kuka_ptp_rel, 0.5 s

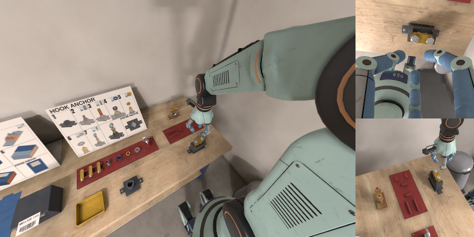R joints 10 -6 125 2 51 97, 316 -55 205, 0 0 -100, -31 -95 0, 34, tips 0 -25 147, 22 12 147, -21 13 147. Torso joints 230. Base. Camera 46 178 675, 60 -27 -75, -41 -91 0

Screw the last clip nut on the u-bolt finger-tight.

END
